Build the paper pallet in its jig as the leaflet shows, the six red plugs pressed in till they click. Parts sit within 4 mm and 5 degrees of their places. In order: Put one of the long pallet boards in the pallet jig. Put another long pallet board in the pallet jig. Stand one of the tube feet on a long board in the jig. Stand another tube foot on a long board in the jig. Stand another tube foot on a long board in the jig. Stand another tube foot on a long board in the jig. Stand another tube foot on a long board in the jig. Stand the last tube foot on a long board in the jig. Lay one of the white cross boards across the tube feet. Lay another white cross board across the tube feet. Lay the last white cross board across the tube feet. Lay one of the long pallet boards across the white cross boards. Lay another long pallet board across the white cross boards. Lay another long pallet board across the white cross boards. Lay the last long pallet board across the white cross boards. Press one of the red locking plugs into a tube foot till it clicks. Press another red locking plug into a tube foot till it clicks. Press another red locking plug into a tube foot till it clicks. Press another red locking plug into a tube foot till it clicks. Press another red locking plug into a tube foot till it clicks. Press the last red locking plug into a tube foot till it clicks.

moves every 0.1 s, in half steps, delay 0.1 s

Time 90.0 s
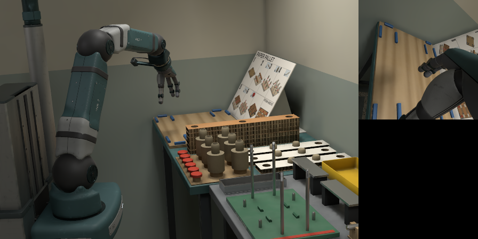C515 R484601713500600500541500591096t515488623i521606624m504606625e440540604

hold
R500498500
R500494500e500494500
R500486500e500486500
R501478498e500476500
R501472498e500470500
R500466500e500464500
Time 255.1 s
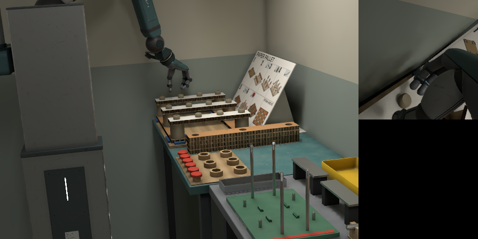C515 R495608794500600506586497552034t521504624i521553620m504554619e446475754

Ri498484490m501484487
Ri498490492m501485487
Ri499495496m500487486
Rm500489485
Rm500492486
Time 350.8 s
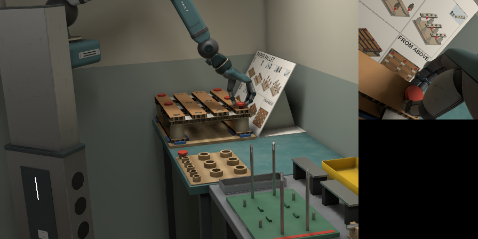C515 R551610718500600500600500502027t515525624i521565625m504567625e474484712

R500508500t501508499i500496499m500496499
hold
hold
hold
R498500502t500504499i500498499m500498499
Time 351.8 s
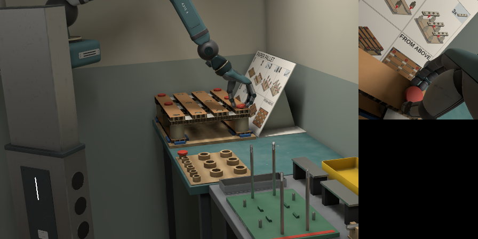C515 R551611718500600500600500502033t515522624i522569625m504571625e475485712

R486474498499500506500
R472486496500500512500m500501500
R466498497500500514500
R468504498500500514500
R482510498
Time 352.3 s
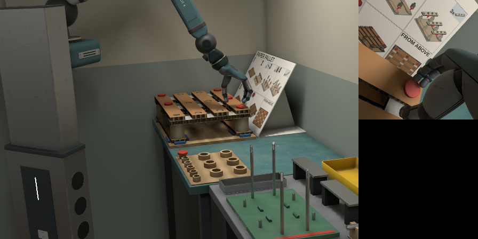C515 R544607717491600500600509502047t515516624i521578625m504578625e472479712

R494514499
R500516500
R500514500
hold
R498510500500500502500
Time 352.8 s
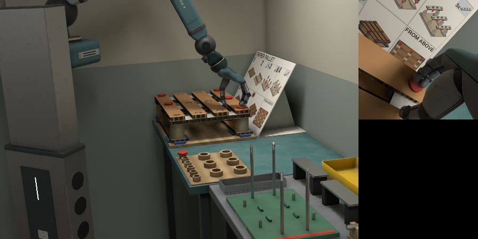C515 R543609717491600500600509502047t515516624i521577625m504577625e473480712

hold
Rm500501501
R494506497
R482496485500502502500i500502501m500502501
R462488471500506500500
R435490443500512498500
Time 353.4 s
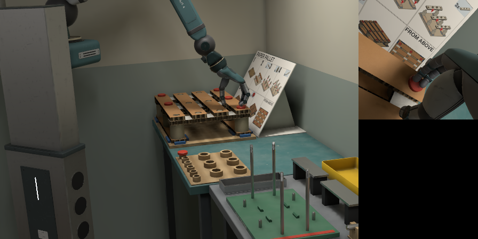C515 R541609715491600500600509501048t515515624i521578626m504578626e471477711

R412498421501516496500m500499500
R397504409499520494500
R392504407499522494500i500499499
R391506409499524496500
R391510409499526496500
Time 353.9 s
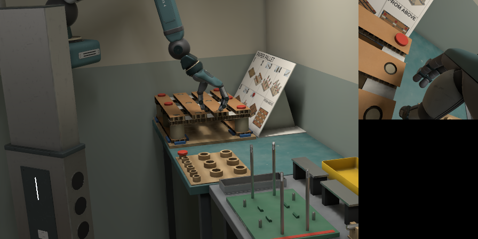C515 R517609695496600501599504484047t515515624i521578625m504578626e465470698

R402524404499528496500
R415540398499530496500
R439566401498528498500
R463582412498524498500
R483576433498516500500
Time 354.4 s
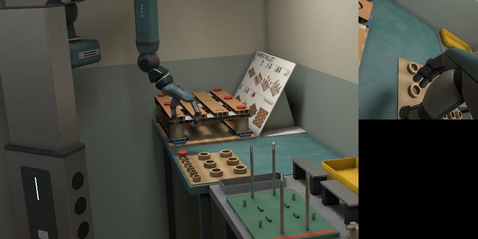C515 R497619672500600501592500460047t515515624i521577625m504577626e466481680

R492558453498510500500
R498532473
R499510490500502500500
hold
hold
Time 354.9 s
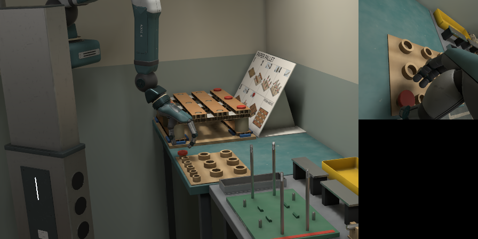C515 R495629664500600500589500454047t515515624i521577625m504577626e467488674

R498514498
R498528498
R498534498
R500530498
R498518500
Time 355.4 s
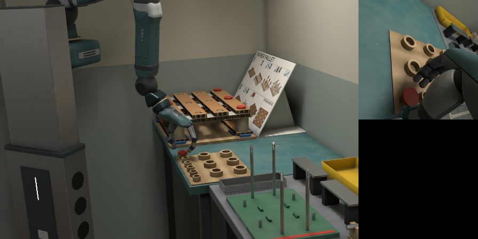C515 R495634664500600500589500454047t515515624i521577625m504577626e469494673

R500506500
R498502500500500500500
R500500500
Rt500506500i500495500m500493499
R500500500t500512500i500489500m500487499
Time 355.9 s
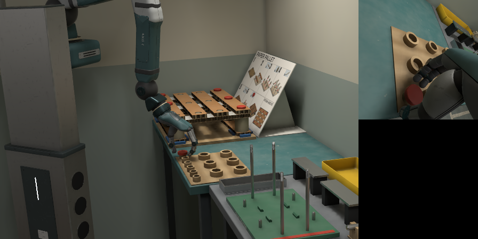C515 R495636663500600500589500454045t515516624i521577625m504576626e469495673

R500502498t500512500i500489501m500488500
Rt500511500i500489500m500490500
Rt500500499i500501500m500500499
Rt500506498i500500499m500500499
Rt501511497i499497498m500498498
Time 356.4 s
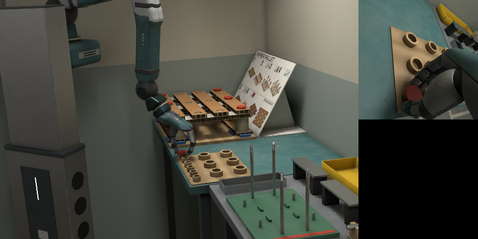C515 R495636663500600500589500454029t515524624i521568625m504568625e469495673

R500496500t500509498
R500478500m500495499
R500458502
R499434508500498500500
R497418522500494500500
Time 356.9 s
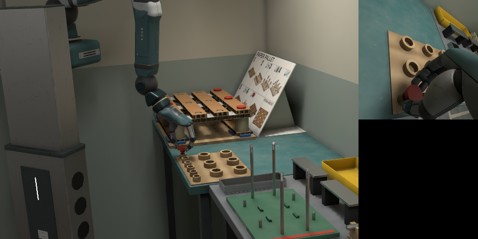C515 R495628664500600500589500454028t515525624i521568625m504568625e467487674

R497410554500488500500
R496412586500480500500t500510498i500495499m501495498
R493422610500472500500t500511498i500494499m501494498
R489436624500468500500i500493499
R485454627502466500500
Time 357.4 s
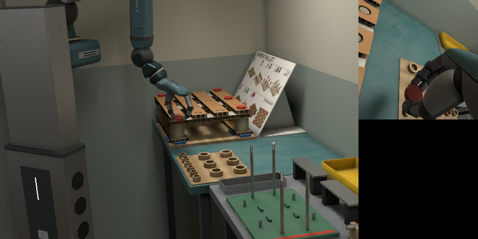C515 R493607685500600499596499472027t515525624i521567625m504568625e461467691

R483470623502468500500t500512497
R487494597502474500500
R493514566502482500500
R497516534
Rt500508498i500497499m500496498
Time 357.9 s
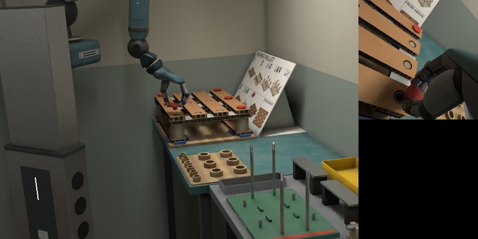C515 R490605705500600499600500491027t515525624i521567625m504567625e462465704

hold
hold
R503506504
R506514503500498500500
R504522503
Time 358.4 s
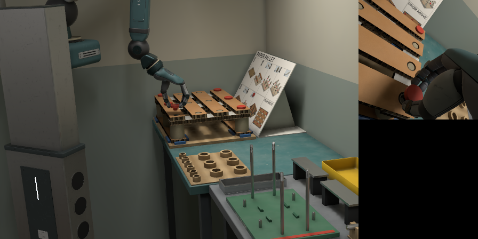C515 R490606706500600500600500491028t515525624i521567625m504568625e462465705

R500526500
R500520500
R500512500
R502508500
R502506500
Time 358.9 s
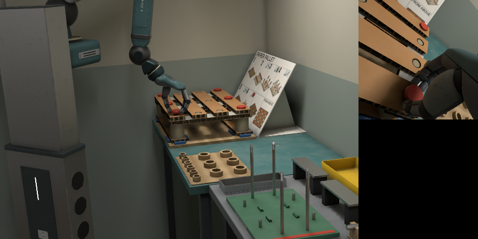C515 R491611706500600500600500492028t515525624i521567625m504568625e466470705

R502504500
hold
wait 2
R500502500t500504500i500498500m500498500
Rt500499500i500499500m500499500
R500500500t500498500i500502500m500502500
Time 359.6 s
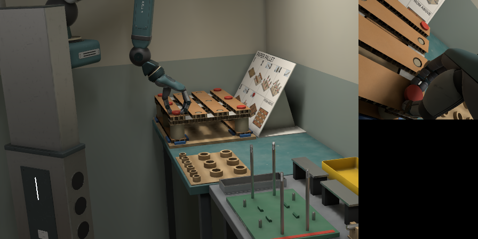C515 R491612706500600500600500492028t515524624i522568625m504568625e467471705

R500494500t500496500i500505500m500504500
R500480500t500493500i500510500m500509500
R496470499500500502500i500508500m500508500
R484476500501500506500
R471488502500500512500
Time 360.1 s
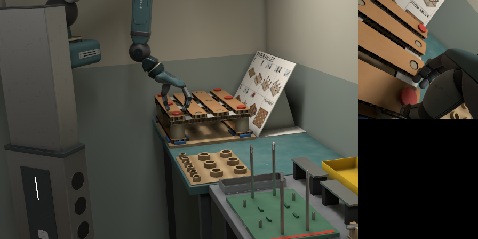C515 R490607706499600500600501492045t515517624i522577625m504577625e463466705

R466498501502500514500
R468504500502502514500
R478510499
R492516501
R500518500
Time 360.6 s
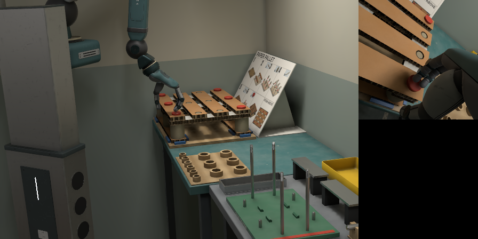C515 R483608706490599501599510491046t515516624i522577625m504578625e462465705

R502514500
R498510500
Ri499503501m500502501
R498510500
hold
R498506498t500495500i500509501m501508501
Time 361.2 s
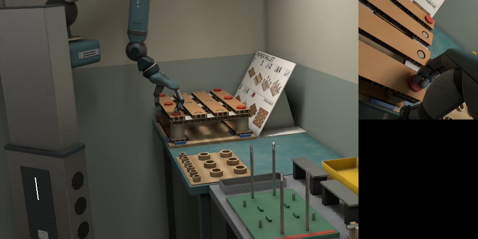C515 R483610707491600501599509491045t515516624i521576625m504576625e464467705

R497488492499502504500t500483500i500524500m501522501
R499470476500506502500t500472499i500538495m501533501
R501472436500518500500i500528495m500528498
R498486397498532498500i500509498m500511498
R497502374498538498500i500497502m499500499
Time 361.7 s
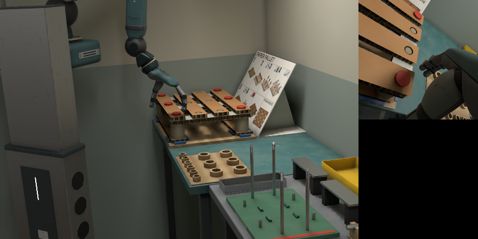C515 R483605695492600502597509478096t515488623i521611622m505610625e459462697

R498506365499540496500
R498506363497538496500
R497504360497536496500m500499500
R495506360497534496500
R492508362496532497500
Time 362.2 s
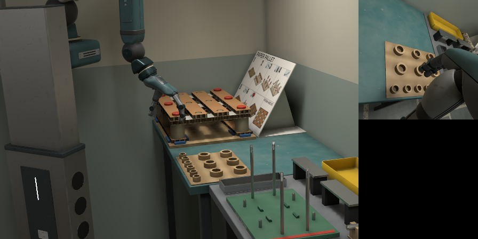C515 R483607662496600503585505448096t515488623i521606624m504607625e453465676

R490510363496530497500
R488508363495528495500
R490508367495526495500
R495508376496522497500
R497508403496516497500
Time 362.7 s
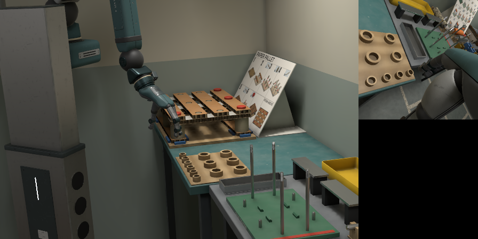C515 R482609629499600501570502429096t515488623i521606624m504607625e446470661

R497504431496510497500
R497502463
R496500485498502500500
hold
hold
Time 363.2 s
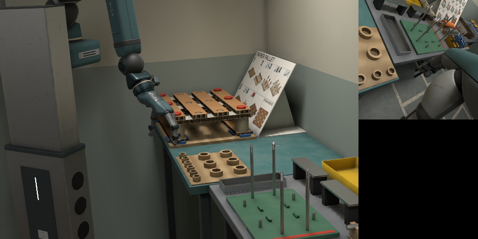C515 R482610619500600500566500425096t515488623i521606624m504607625e444472657

hold
hold
hold
hold
hold
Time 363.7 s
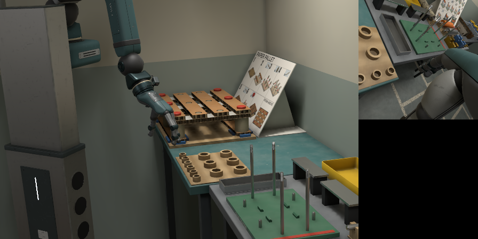C515 R482610619500600499566500425096t515488623i521606624m504607625e444472657

hold
hold
hold
hold
hold
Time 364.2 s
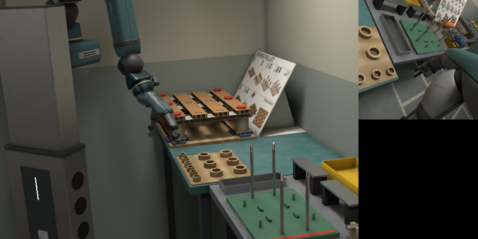C515 R482610619500600499566500425096t515488623i521606624m504607625e444472657

done
